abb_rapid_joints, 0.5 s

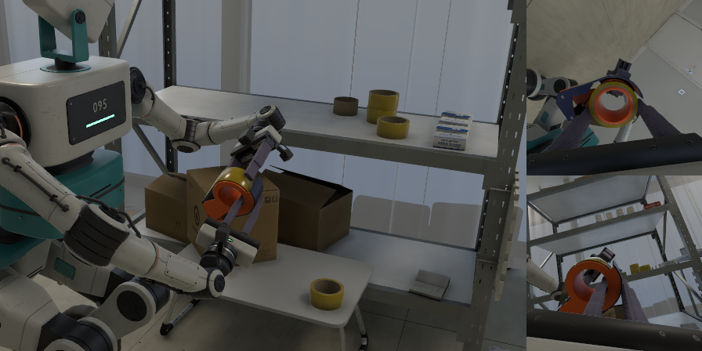R joints 70 12 -120 74 -123 -60 -140, 428 169 649, 0 94 35, 92 13 -36, 29. L joints 9 51 1 109 121 -84 78, 380 182 681, 0 -94 -35, 79 -21 57, 94. Torso joints 36. Camera 897 -1053 1199, -32 88 -35, 94 35 3
T_ROB_R: MoveAbsJ [69.6,12.3,-119.7,73.7,-123.4,-60.2,-140.3], vmax, fine, tool0;
T_ROB_R: g_MoveTo 28.5;
T_ROB_L: MoveAbsJ [9.5,51.5,0.6,108.9,120.9,-83.7,78.0], vmax, fine, tool0;
T_ROB_L: g_MoveTo 93.8;
Set_torso [36.4];

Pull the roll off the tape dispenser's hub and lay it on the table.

T_ROB_R: MoveAbsJ [69.7,12.3,-119.7,74.0,-123.2,-60.0,-140.0], vmax, fine, tool0;
T_ROB_R: g_MoveTo 18.9;
T_ROB_L: MoveAbsJ [8.9,55.1,5.8,103.6,126.2,-89.9,74.9], vmax, fine, tool0;
T_ROB_L: g_MoveTo 84.1;
